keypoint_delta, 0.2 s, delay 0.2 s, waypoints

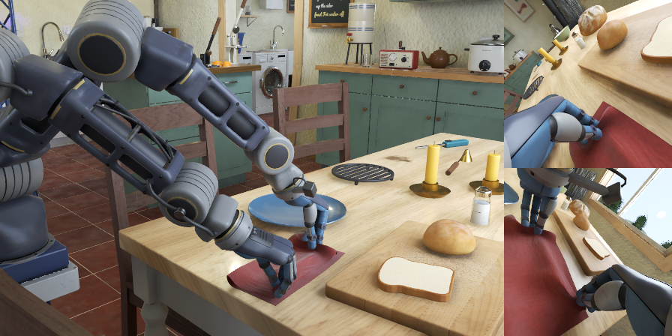R 43 399 723, 16 97 19, 98 -14 -10, 0, tips 11 37 105, 18 41 105, 3 41 106, -11 38 102. L 120 399 883, 4 99 -16, -72 -8 -69, 0, tips 13 -33 106, 18 -44 106, 3 -44 108, -11 -38 102. Camera 423, 0 27 96, 100 0 0

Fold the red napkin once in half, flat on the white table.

R500505500495500500504499499t505528486i498485493m501492495r500502500 L500504500500499499500499499t504467484i498517492m501512493r500498500
